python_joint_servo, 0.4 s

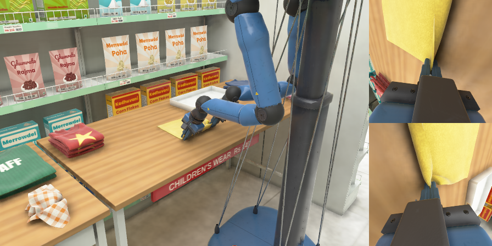R joints -53 -14 105 -28 -74 -30, 358 -9 822, 53 -3 -85, 85 -4 53, 4. L joints -5 -29 116 -2 -55 -87, 366 193 822, 53 -3 -85, -85 4 -53, 7. Torso joints 737. Base. Camera -518 1152 1454, 62 -67 -40, -74 -68 -1
right.servo_j([-0.931, -0.244, 1.838, -0.481, -1.295, -0.527])
right.gripper.move(0.004)
left.servo_j([-0.096, -0.513, 2.025, -0.026, -0.956, -1.517])
left.gripper.move(0.007)
torso.move(0.737)
base.move(0.000, 0.000, 0.000)

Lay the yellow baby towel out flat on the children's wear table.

right.gripper.move(0.022)
left.servo_j([-0.096, -0.512, 2.027, -0.026, -0.958, -1.517])
left.gripper.move(0.020)
